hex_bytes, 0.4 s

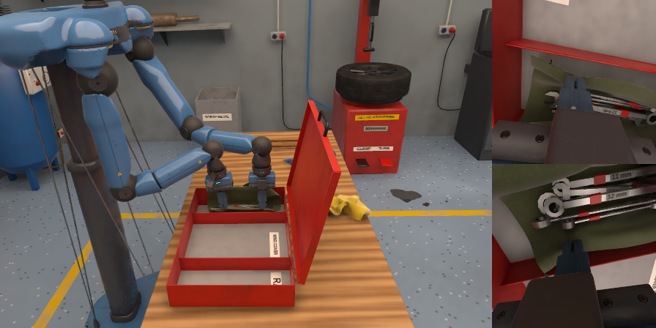R -114 770 1179, 11 99 -5, 99 -11 -2, 2. L 29 771 1177, -1 99 -14, -100 -1 3, 2. Base. Camera 834, -2 45 89, 100 4 0

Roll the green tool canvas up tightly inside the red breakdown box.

91E8057A37077727D8FFF6DF80B7667FE9C1801FF6800800800
